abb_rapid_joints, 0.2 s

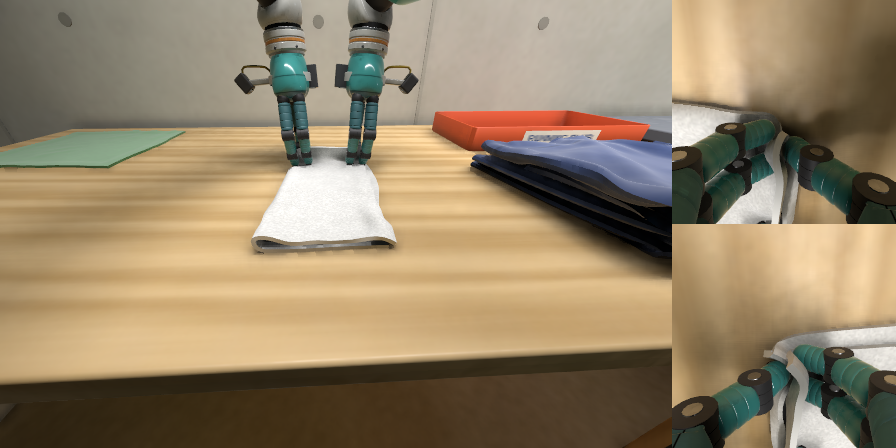R joints 107 22 -71 36 -87 89 32, 630 -34 21, -12 8 -99, -99 -6 11, 1, tips 0 -5 146, 12 14 146, -12 13 147. L joints 105 29 -72 45 93 -88 -139, 626 61 21, -11 -9 -99, 99 4 -12, 2, tips 0 7 146, 12 -14 148, -12 -10 148. Torso joints 403. Base. Head 0 32. Camera 187 0 152, 85 0 -53, 0 -100 0
T_ROB_R: MoveAbsJ [107.3,22.3,-71.4,35.8,-87.5,89.1,32.5], vmax, fine, tool0;
T_ROB_R: g_MoveTo 1.0;
T_ROB_R: Set_thumb [0.0,-4.7,145.8];
T_ROB_R: Set_index [11.5,13.8,146.2];
T_ROB_R: Set_middle [-11.5,13.1,147.2];
T_ROB_L: MoveAbsJ [105.4,28.8,-71.8,44.9,93.5,-88.4,-139.4], vmax, fine, tool0;
T_ROB_L: g_MoveTo 2.1;
T_ROB_L: Set_thumb [0.0,7.0,146.4];
T_ROB_L: Set_index [11.5,-13.9,147.5];
T_ROB_L: Set_middle [-11.5,-10.4,147.6];
Set_torso [403.5];
Set_base [0.0,0.0,0.0];
Set_head [0.1,32.0];

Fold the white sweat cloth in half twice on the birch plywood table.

T_ROB_R: MoveAbsJ [107.2,22.1,-71.5,35.4,-87.6,88.8,32.2], vmax, fine, tool0;
T_ROB_R: g_MoveTo 0.0;
T_ROB_R: Set_thumb [0.0,25.7,124.5];
T_ROB_R: Set_index [11.5,-10.7,134.5];
T_ROB_R: Set_middle [-11.5,-14.4,133.7];
T_ROB_L: MoveAbsJ [105.3,28.8,-71.9,44.7,93.3,-88.2,-139.5], vmax, fine, tool0;
T_ROB_L: g_MoveTo 0.0;
T_ROB_L: Set_thumb [0.0,-24.4,124.8];
T_ROB_L: Set_index [11.5,14.3,133.8];
T_ROB_L: Set_middle [-11.5,18.0,132.8];
Set_base [0.1,0.2,0.0];
